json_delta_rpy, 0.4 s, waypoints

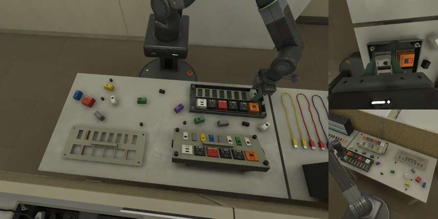R 418 460 764, 0 0 -100, 100 0 0, 44. Base. Camera 843 76 1430, -41 -6 -91, -10 99 -2

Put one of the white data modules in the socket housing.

{"arm": {"position": {"x": 0.2, "y": 0.4, "z": -10.8}, "rotation": {"roll": 0.3, "pitch": 0.4, "yaw": -0.7}, "grip": 0.29}, "base": {"forward": 0.6, "left": 0.0, "turn_left": 0.0}}
